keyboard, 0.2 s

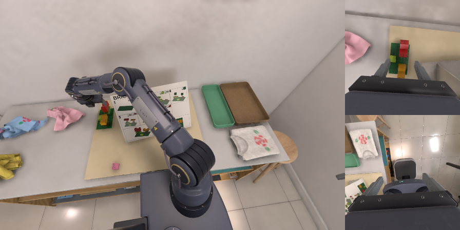R 397 346 14, 0 100 0, 14 0 -99, 110. L -439 670 543, -5 94 33, 99 0 13, 67. Base. Head 82 55. Camera 831, 0 82 57, 100 0 0

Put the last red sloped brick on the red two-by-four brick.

L> a1 r23 s15 z37
